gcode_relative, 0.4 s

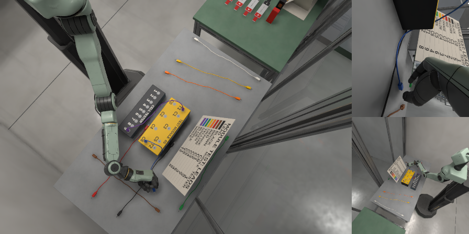R 744 -369 42, 71 -34 -61, 46 89 4, 16, tips 19 31 149, 21 81 150, 8 53 89, -13 49 79. Base. Camera 761 -192 1289, -14 17 -98, 76 65 0

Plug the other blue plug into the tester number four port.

G91 G1 X1.3 Y-0.2 Z-7.1 A0.0 B0.0 C0.0 S16.1
